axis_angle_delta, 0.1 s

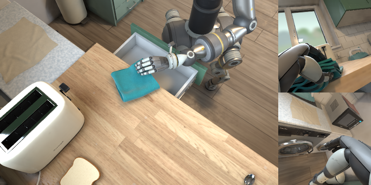R 550 22 1115, 1 0 -100, 100 0 1, 81, tips 13 -10 103, 18 89 104, 3 89 105, -11 90 102, -24 88 86. L 461 488 944, 88 0 -48, -45 -35 -82, 22, tips 13 -22 104, 18 -57 105, 3 -56 105, -11 -56 102, -23 -58 92. Camera 481 965 1696, -1 -43 -90, -99 9 -4

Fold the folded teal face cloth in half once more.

right position: 0.0 0.0 0.0
left position: 0.3 -0.2 -1.1; rotation: 0.65 0.69 0.30 4.9; gripper: 2.7; thumb: 0.0 0.2 0.0; index: 0.0 -0.2 0.0; middle: 0.0 -0.2 0.0; ring: 0.0 -0.3 0.0; little: 0.0 -0.2 0.0
